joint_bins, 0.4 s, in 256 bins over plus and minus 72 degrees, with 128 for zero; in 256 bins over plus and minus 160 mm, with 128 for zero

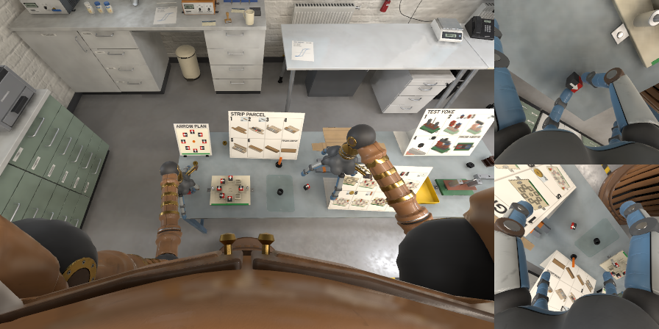R joints -83 -41 72 123 40 -104 -63, 461 -365 296, 0 0 -100, 0 100 0, 195, tips 0 -110 179, 109 0 179, 0 109 179, -109 0 179. L joints -5 -6 17 89 2 -83 81, 468 337 33, 0 0 -100, 5 -100 0, 33, tips 0 26 179, 146 0 157, 0 -26 179, -146 0 157. Torso joints 741. Base. Head 0 63. Camera 98 -2 1105, 45 0 -89, 0 -100 0

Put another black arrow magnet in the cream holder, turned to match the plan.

128 128 128 128 128 128 128 255 128 128 128 128 128 128 128 128 128 128 128 128 128 128 128 128 128 128 128 20 128 121 126 127 128 129 128 136 126 129 128 129 128 128 128 128 128 128
